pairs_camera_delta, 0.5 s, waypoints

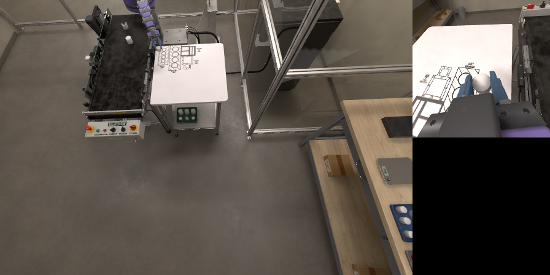R -404 -756 1453, 31 92 23, -94 33 -9, 36. Base. Camera 1223, -4 -36 -93

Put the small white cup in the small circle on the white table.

position x=+2 y=+23 z=+63 rotation rx=+0.1 ry=+0.0 rz=+0.0 grip=-6 | base forward=+0 left=+0 turn_left=+0.0
